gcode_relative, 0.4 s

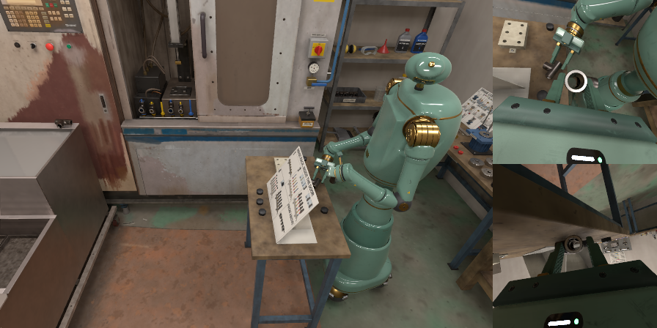R 359 3 881, 27 79 -55, -95 33 1, 43. L 298 137 1050, 1 -78 -62, -100 -2 0, 37. Base. Camera 548 1391 1991, 13 -78 -61, -98 -19 3

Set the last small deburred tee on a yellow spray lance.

T1 G91 G1 X-0.5 Y0.0 Z-0.3 A-0.4 B-0.2 C0.0 S6.2
T2 G91 G1 X0.0 Y0.0 Z0.0 A0.0 B0.0 C0.0 S0.4
